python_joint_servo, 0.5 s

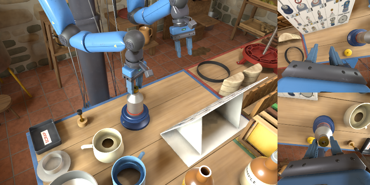R joints -30 12 95 0 -108 -167, 450 -3 210, 0 0 -100, 29 -96 0, 42. L joints 6 -3 129 0 -106 151, 454 253 302, 34 4 -94, -37 -92 -17, 39. Torso joints 815. Base. Camera 987 -316 776, -61 38 -69, 52 85 1
right.servo_j([-0.522, 0.215, 1.662, 0.000, -1.880, -2.919])
right.gripper.move(0.042)
left.servo_j([0.099, -0.046, 2.243, -0.001, -1.846, 2.636])
left.gripper.move(0.039)
torso.move(0.815)
base.move(0.000, 0.000, 0.000)

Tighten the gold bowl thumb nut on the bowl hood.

right.servo_j([-0.522, 0.214, 1.662, 0.000, -1.881, -2.921])
right.gripper.move(0.023)
